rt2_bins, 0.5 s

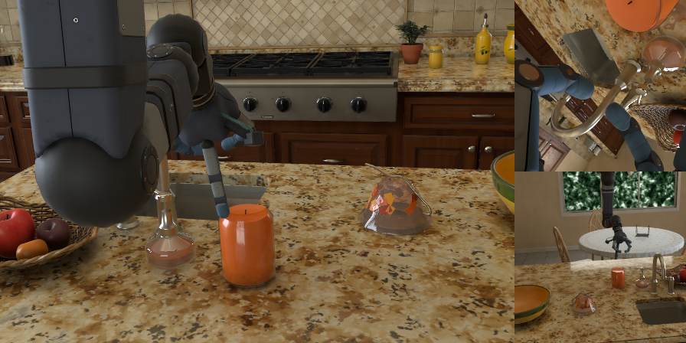R 370 44 1151, 68 9 -73, -27 95 -14, 22, tips 0 -19 133, 115 0 129, 0 19 132, -115 0 129. Base. Camera -435 -234 1411, 91 24 -33, 24 -97 -5

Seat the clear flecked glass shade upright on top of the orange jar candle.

0 193 71 158 72 119 151 218 128 128 128 128 128 128 128 128 128 128 128 128 128 128 128
